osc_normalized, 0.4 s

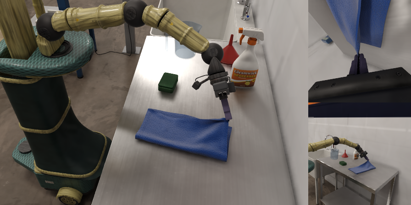R 794 -287 86, 34 -63 -70, 13 76 -63, 3. Camera 650 -1037 823, -11 72 -68, 99 15 0

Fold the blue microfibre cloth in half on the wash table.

[0.071, 0.125, -0.253, -0.065, -0.034, 0.047, 0.94]
